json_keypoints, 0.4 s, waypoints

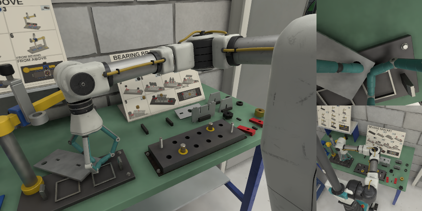R 447 238 814, -10 0 -100, -77 -64 7, 8, tips 0 -18 163, 6 6 165, -3 6 166. Base. Camera 11 240 1225, 80 -39 -46, -47 -88 -6
{"arm": {"points": [458.9, 238.6, 933.4, 458.3, 247.5, 812.9, 436.6, 229.4, 815.0], "thumb": [0.0, -17.5, 163.1], "index": [5.8, 5.6, 165.5], "middle": [-2.9, 5.5, 165.9]}, "base": [0.0, 0.0, 0.000]}

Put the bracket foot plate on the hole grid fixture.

{"arm": {"points": [459.8, 239.8, 939.1, 459.2, 249.0, 818.6, 437.3, 230.6, 820.7], "thumb": [0.0, -1.5, 156.1], "index": [-12.2, -7.4, 151.5], "middle": [15.5, -9.0, 150.5]}, "base": [0.1, 0.4, 0.000]}
